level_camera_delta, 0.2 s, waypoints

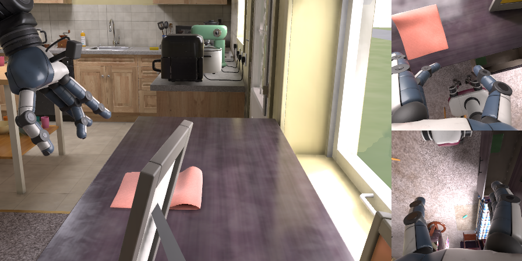R -748 153 184, 0 100 0, 100 0 -4, 126, tips 0 -75 145, 23 74 147, 0 74 147, -23 74 147. L -213 198 643, 39 91 -14, -36 1 -93, 66, tips 0 43 145, 23 -98 133, 0 -41 147, -23 -98 133. Camera 1382, 0 28 96, 100 -1 0

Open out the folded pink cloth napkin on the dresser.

R500500500500500500500 L523524558499481491501t500499500i500497497m500500500r500497497
